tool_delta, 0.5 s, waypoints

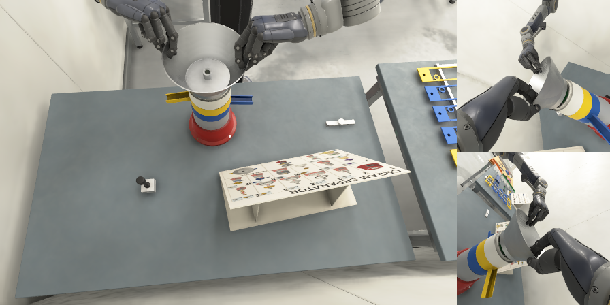R -128 448 399, 32 81 -49, 88 -44 -16, 0, tips 16 39 124, 24 53 126, 8 52 125, -10 43 56, -22 42 51. L 48 447 368, -46 81 -35, 89 44 -16, 0, tips 16 -41 124, 24 -55 125, 7 -54 125, -10 -43 56, -22 -42 51. Base. Camera 791, 2 94 33, 100 -2 0

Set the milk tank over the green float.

R510494511500500500500t502522491i498490495m498490495r500499500l500500500 L509508510t502478490i497511495m499511495r500500500l500500500 B500500500
